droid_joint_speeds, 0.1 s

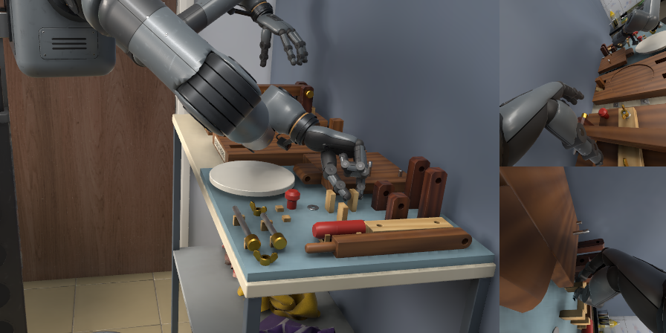R joints 29 62 -66 111 -4 -102 75, 510 -362 850, -6 -69 -72, 91 -34 25, 1, tips 16 33 124, 24 56 126, 6 45 65, -13 42 58. L joints 40 23 10 83 63 -97 -50, 652 235 980, 9 -19 -98, -39 90 -21, 96, tips 17 13 122, 29 -106 123, 6 -107 125, -18 -107 121. Torso joints 652. Base. Camera -91 -1167 1246, 41 85 -34, 91 -41 6

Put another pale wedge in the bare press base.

[0.00, 0.00, 0.00, 0.00, 0.00, 0.00, 0.00, 0.96, 0.000, -0.010, 0.001, 0.001, 0.010, 0.000, 0.000, 0.000, 0.000, 0.000, 0.000, 0.000, 0.00, 0.00, 0.00, 0.00, 0.00, 0.00, 0.00, 0.00, 0.000, 0.000, 0.000, 0.000, 0.000, 0.000, 0.000, 0.000, 0.000, 0.000, 0.000, 0.000, 0.000, 0.000, 0.000, 0.00]
